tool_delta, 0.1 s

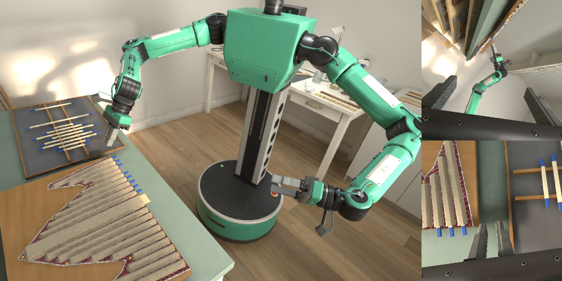R -331 544 727, -36 87 -35, -70 0 72, 15. L 231 501 513, -93 8 36, -27 -82 -50, 110. Base. Camera 628, 5 57 82, 100 -8 0

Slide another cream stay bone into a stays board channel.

R501555500498500503500 L500500500 B500500500
